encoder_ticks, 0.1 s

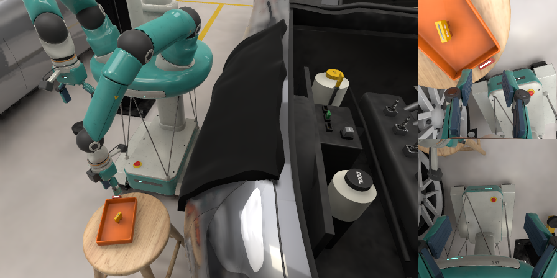R joints -25 36 110 -26 45 45, 436 -45 490, 0 0 -100, 0 -100 0, 96. L joints -9 80 70 -34 38 18, 560 48 232, 0 0 -100, -34 -94 0, 42. Torso joints 416. Camera 985 484 952, -71 -15 -69, -21 98 1
1766,2460,3302,1753,2563,2560,96,1942,2964,2847,1663,2477,2255,42,416

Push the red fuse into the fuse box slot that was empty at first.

1766,2460,3302,1753,2563,2560,96,1942,2962,2850,1663,2477,2550,46,416
